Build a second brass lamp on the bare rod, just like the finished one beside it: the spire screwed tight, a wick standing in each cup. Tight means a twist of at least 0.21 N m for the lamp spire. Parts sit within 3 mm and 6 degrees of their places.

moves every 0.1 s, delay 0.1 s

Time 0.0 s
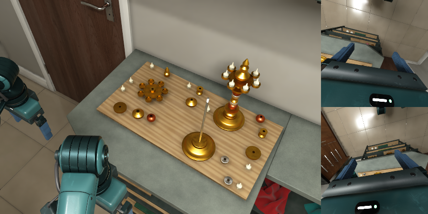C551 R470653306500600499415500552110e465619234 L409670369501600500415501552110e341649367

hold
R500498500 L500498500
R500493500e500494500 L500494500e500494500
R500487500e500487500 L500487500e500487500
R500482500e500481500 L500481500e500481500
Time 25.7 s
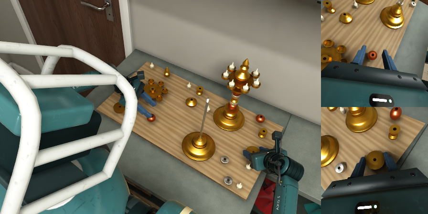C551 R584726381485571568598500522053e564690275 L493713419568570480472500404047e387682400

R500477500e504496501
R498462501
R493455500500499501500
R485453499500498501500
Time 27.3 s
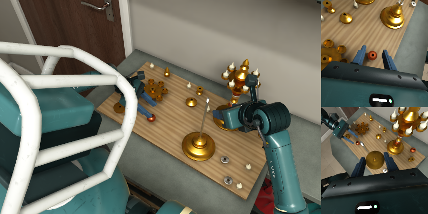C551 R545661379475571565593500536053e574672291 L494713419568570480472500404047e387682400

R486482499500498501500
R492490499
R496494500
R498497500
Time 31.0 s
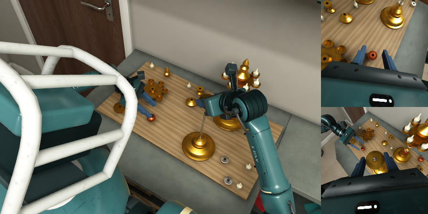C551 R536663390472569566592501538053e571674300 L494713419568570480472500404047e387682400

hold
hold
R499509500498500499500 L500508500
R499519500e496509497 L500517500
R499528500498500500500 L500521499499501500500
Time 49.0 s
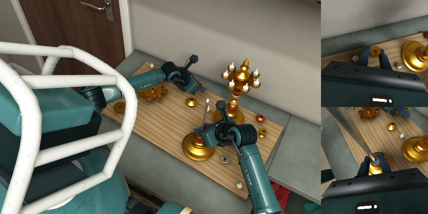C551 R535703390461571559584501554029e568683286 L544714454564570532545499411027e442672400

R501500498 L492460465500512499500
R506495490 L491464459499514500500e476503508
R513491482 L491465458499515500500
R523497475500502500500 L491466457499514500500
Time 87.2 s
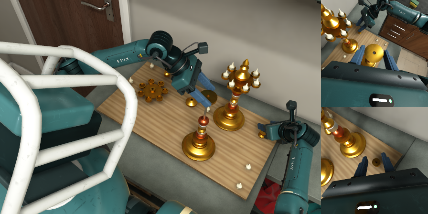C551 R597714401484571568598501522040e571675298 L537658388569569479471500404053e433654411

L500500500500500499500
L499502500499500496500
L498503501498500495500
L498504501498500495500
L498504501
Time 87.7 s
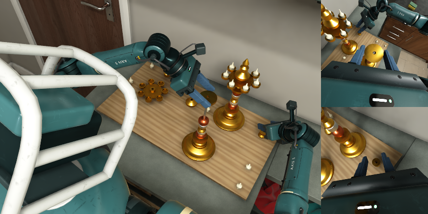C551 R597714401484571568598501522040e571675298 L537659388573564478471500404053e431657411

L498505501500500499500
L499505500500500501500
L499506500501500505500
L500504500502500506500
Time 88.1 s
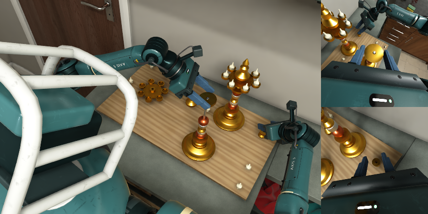C551 R597714401484571568598501522040e571675298 L537661388573565478471500404053e431658411

hold
L499500500
hold
hold
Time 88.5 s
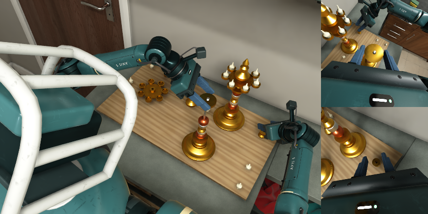C551 R597714401484571568598501522040e571675298 L537662388570568479471500404053e432657411

R500508500 L500508500500500501500
R500517500 L500517500500500502500
R500522500 L500524500500500502500
R499521499 L500526500
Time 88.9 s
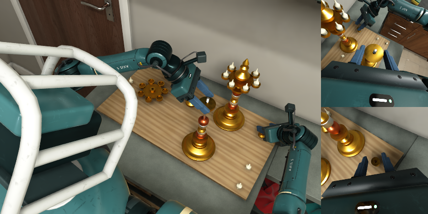C551 R597720401484571568598501522040e569677299 L537668388569569479471500404053e431659410

R499519499 L500528500
R500516500500501500475 L500526500
R501509500 L500521500
R500503500 L500515499
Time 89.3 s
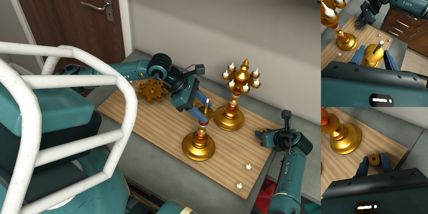C551 R597727401485571568598501521028e568679300 L538679388569570479471500404053e429665409

L499508500
hold
hold
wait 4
R500488500 L500500500500500500515
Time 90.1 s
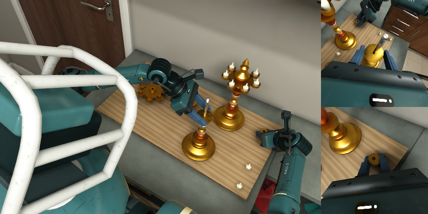C551 R597727401485571568598501521027e568679300 L537681388569570479471500404053e429666408

R499474500500499500500 L500500500500500500511
R496459499501498500500
R489453496500497500500
R478453492500494500500
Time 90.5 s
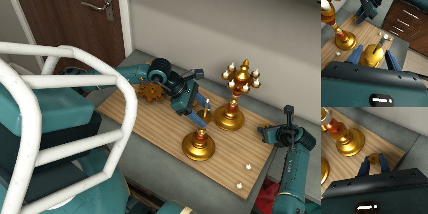C551 R596714401484571568597500523027e571675296 L537681388569570479471500404064e429666408

R468457488500491501500 L498499500
R462460487500489501500 L490495503
R461461487500489500500 L480491508500500500503
R460461486500489500500e504494492 L470493517500498500500
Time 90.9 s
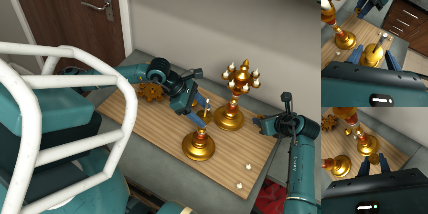C551 R582696396475571566594501535027e575671289 L535680389569570479471500404064e425666410

R461461486500489501500 L465499526500496500492
R461461486500489501500 L469509535500494500500
R461460486500489501500 L475519541500492500487
R461461486500489501500 L478525543500491500500
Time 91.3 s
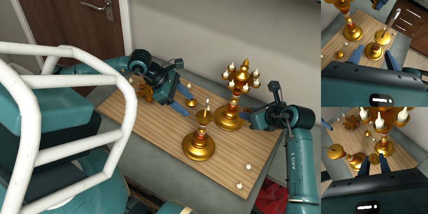C551 R565679390466571561587501549027e577667288 L521681401570569484478500403054e410667411

R462461486500489500500 L479525544500491500496
R462461486500489500500 L479525544500492501500
R464463487500489501500 L479525544500493501496
R473473491500492501500 L479525543500495500500
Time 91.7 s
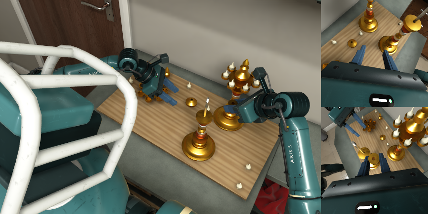C551 R549663384456571555579501562027e578662291 L512692420571570492490500401046e400669409

R482482494500495500500 L478525543500496500496
R490490497500497500500 L478525543501497500500
R495494498 L479524543501498500497
R498497499500499501500 L479524541500498500500
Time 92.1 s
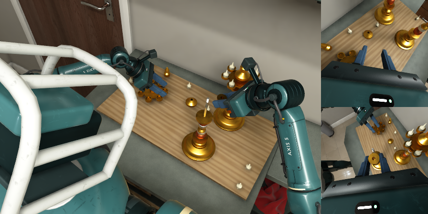C551 R542656382452571552574501567027e578660294 L503703439572570497495500400039e396671408

L480523539
L484518531
L489513521
L495507510
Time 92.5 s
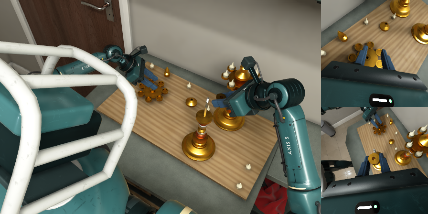C551 R542655382452571551574501568027e578660294 L495711454572569497496500400039e398673408

L498502503500500500503
L500500501
L500500501500499501495
hold
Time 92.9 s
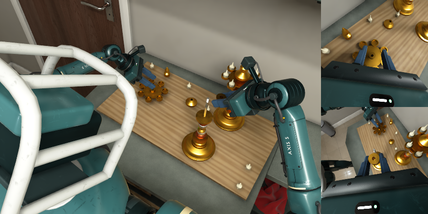C551 R542655382452571551574501568027e578660294 L495713456572570497497499400038e399673408

L500499499501500500500
hold
hold
hold
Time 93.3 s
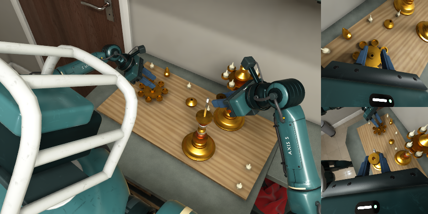C551 R542655382452571551574501568027e578660294 L495712455572570498497500400037e398673408

R493500508
R486501515
R483502518
R485502516
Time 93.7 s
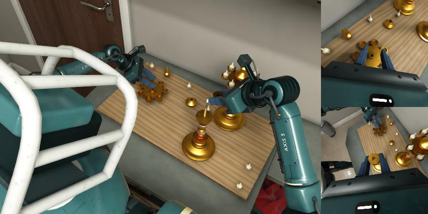C551 R538656386452571551574502568027e577660299 L495712455572570498497500400037e398673408

R491502509 L500500500
R497504503
R500505500
R501505499
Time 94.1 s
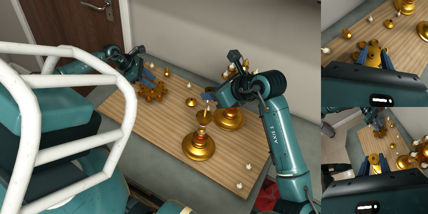C551 R535657390452571551574501567027e576661301 L495712455572570498497500400037e398673408

R500505499
R500505500
R500503500
hold
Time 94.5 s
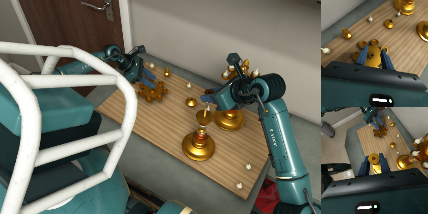C551 R535659389452571551574501568027e576662301 L495712455572570498497500400037e398673408

R500500500
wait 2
R500501499502500502500
R501503498504500503500
R502504498503500503500
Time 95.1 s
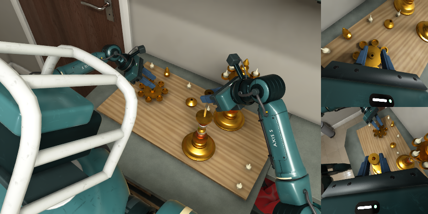C551 R535660389451569553574501567027e576663299 L495712455572570498497500400037e398673408

R501505499502500502500
R501505499
R501505499
R501505499498500498500
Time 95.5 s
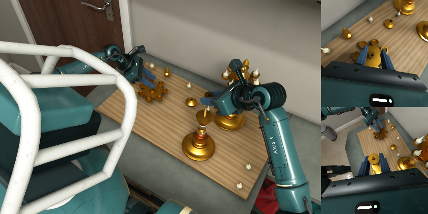C551 R535662389449566555574501567027e575665297 L495712456572570498497500400037e398673408

R501505500496500497500
R501503500497500497500
hold
hold
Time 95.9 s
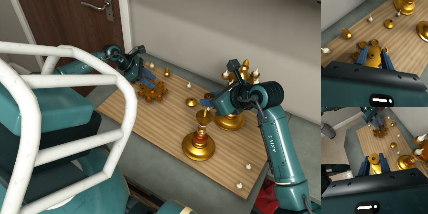C551 R535663389451569553574501567027e575664298 L495712455572570498497500400037e398673408

R500500499
R500501499 L500501500
R500507500499500500500 L500507500
R500514500498500499500 L500513500
R500520500 L500517500
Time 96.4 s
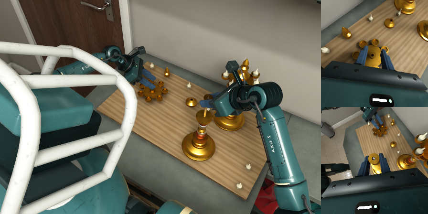C551 R535668389452571551574501567027e575665298 L495716456572570498497500400037e399674407

R500523500 L500517500
R500524500 L501515500
R500522500 L501513500499500500475
R500518499 L500508500
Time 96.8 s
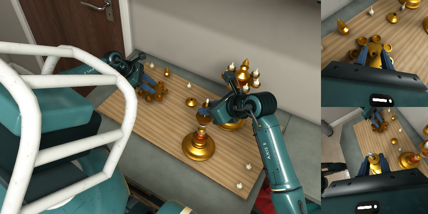C551 R535677389452571551574502567027e574669295 L495722456572570497497500400034e401676406

R500513500 L499503500500500500500
R500507500 L500500500
hold
hold
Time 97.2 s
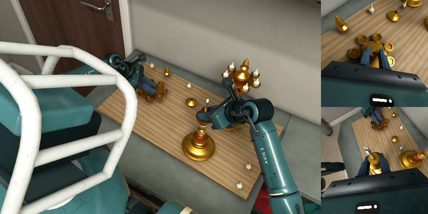C551 R535680389452571551574501567027e574671294 L495723456572570497497500400023e401677406

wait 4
R500500500500500500515 L500487500
R500500500500500500511 L500473499
L503456496501503499500
L504450488500506500500
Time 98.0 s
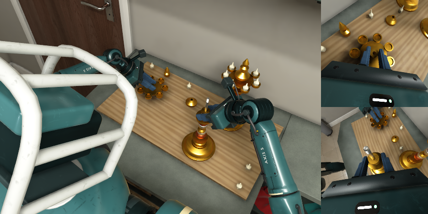C551 R535680389452571551574501567042e574671294 L495710454571570496494500400023e399673408

L509451477500511500500
R501499498 L512457467500516499500
R507495492 L515460462500519499500
R514492485 L515460461500519500500
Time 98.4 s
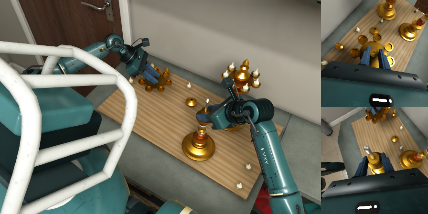C551 R536679388452571551574501567038e574670293 L499694442569570482474500403023e400667411

R525495478500502500500 L516459461500517500500
R532503475500505500500 L515459461500514499500
R534517479500509500503 L515459461500511499500
R534530484500512500496 L515460462500509500500
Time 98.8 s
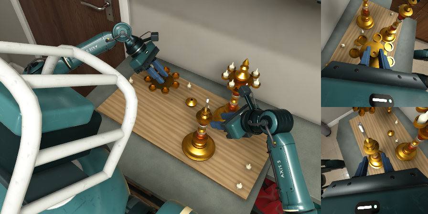C551 R548681379456571555579501562038e577669279 L506677426564570468454501411023e406661413

R534537487500512500500 L516460463499506500500
R533538487500510500496 L515460463499504500500
R532539487500507500500 L515461464500503499500
R532538487500505499500 L514463467500502499500
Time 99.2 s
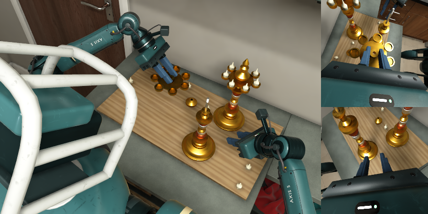C551 R564699372465571561587501549032e575670266 L513659408561570463448501415023e413655415

R531536487500503499500 L511472475
R529535488500502500500 L507481483500501500500
R523528490500502500500 L503490491
R515519493499501500503 L502494495
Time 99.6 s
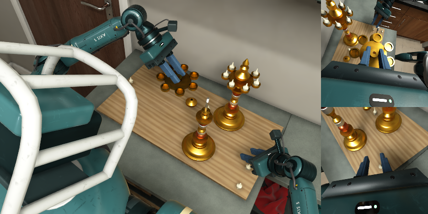C551 R575712368467571562589501546032e574672261 L516652401560570462447500415023e417650415

R508509496 L501496498
R502504499500500500497
hold
L499499500
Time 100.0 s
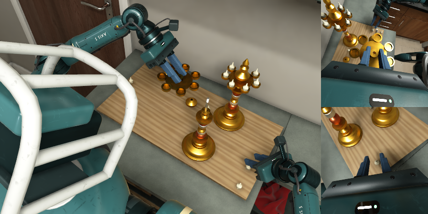C551 R577714367467571562589501546030e573672261 L516651401560570462447500415023e418650415

hold
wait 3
L509500494
L519500488
L526500484
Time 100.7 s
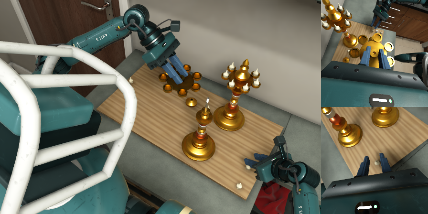C551 R576714367467571562589501546030e573672261 L520652398560570462447500415023e421650414

L527500483
L528500482
L528500482
L525499484
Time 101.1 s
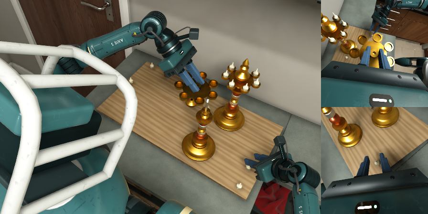C551 R577714367467571562589501546030e573672261 L532652391560570462447500415023e432648412

L519500487
L510501493
L503503498
L499504500
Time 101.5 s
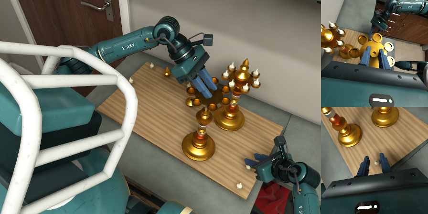C551 R577714367467571562589501546030e573672261 L537653387560570462447500415023e437648410

L499504500
L500504500
L500504500
L499503500
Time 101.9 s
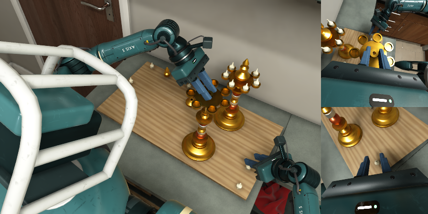C551 R577714367467571562589501546030e573672261 L537655387560570462447500415023e436649410

hold
hold
hold
L500499501499500498500
L499500501498500496500
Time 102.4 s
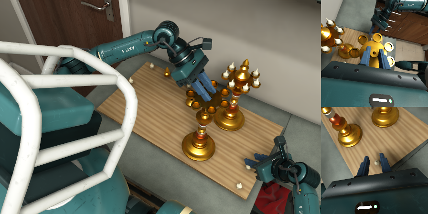C551 R577714367467571562589501546030e573672261 L537656387561569462447500415023e436650410

L498502501497500496500
L498503501498500497500
L498504501499500498500
L498504501
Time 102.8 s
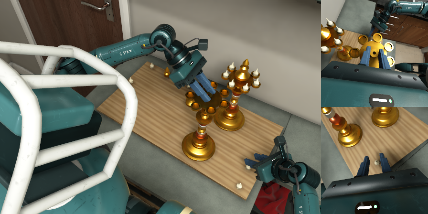C551 R577714367467571562589501546030e573672261 L537657388564565460447500415023e433654411

L499505501500500501500
L500505500502500503500
L500504500503500504500
hold
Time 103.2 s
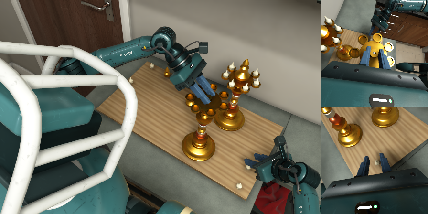C551 R577714367467571562589501546030e573672261 L537659387562568461447501415023e434653410

hold
L500505500500500501500
L500511500501500502500
L500516500
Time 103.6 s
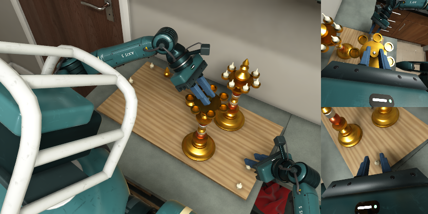C551 R577714367467571562589501546030e573672261 L537663387561570462447500415023e435653410

L500516499
L499515500
L499510500
L500505500
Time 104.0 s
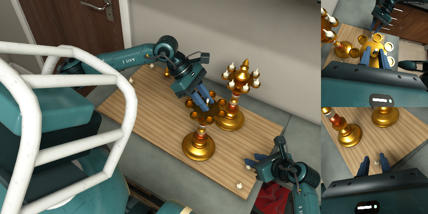C551 R577714367467571562589501546030e573672261 L537669387561570462447500415023e434657410

hold
hold
hold
L500499500500500500514
L500499500500500500512
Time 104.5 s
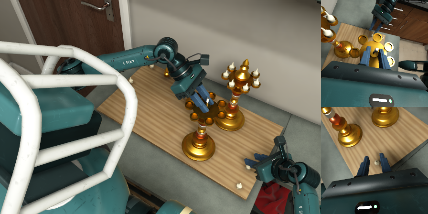C551 R577714367467571562589501546030e573672261 L537669387561570462447500415023e434657410

hold
L499501500
L495497503
L488490507
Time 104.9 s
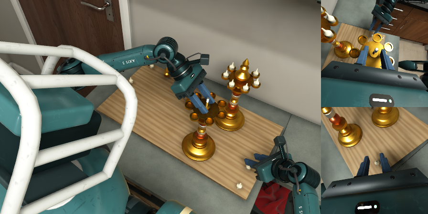C551 R577714367467571562589501546030e573672261 L537668388561570462447500415035e433657410

L479481513
L470476519500499500500
L467484525500497500503
L470502531500495500500
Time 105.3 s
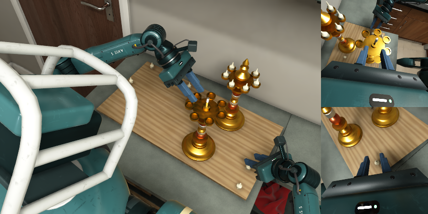C551 R577714367467571562589501546030e573672261 L524661397562570465450501414038e423654413

L482520534499492500504
L498534535499490500500
L509541534500489501504
L513543532500489500500
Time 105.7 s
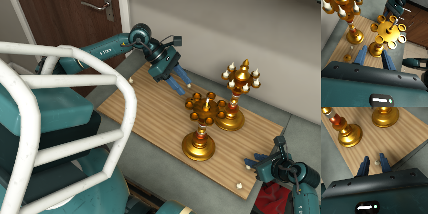C551 R577714367467571562589501546030e573672261 L523673410566570472461500408046e417659413

L514542532500488500504
L513543533501488500500
L513542532501489500504
L513542532500489500500
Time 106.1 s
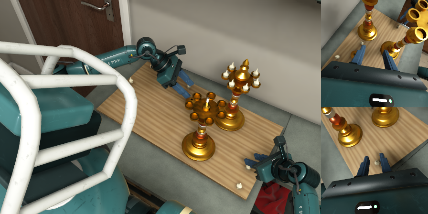C551 R577714367467571562589501546030e573672261 L529693426570570485479500402054e420666411

L513542532500488500504
L513541532500488500500
L511534527501491500500
L508524518501493500500
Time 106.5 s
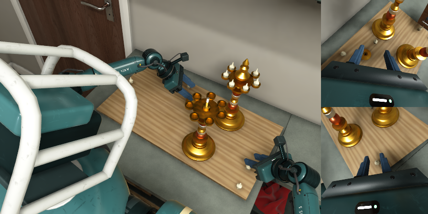C551 R577714367467571562589501546030e573672261 L534709438571570495493499400058e427670407

L505514511
L503508506500498500500
L502503503500498500504
L501501501
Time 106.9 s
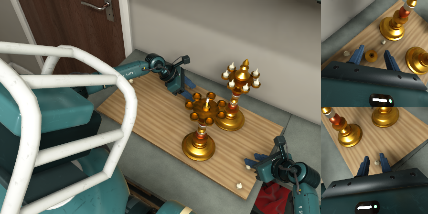C551 R577714367467571562589501546030e573672261 L535712441571570497496499400063e430671406

L500500501500500500497
hold
hold
hold
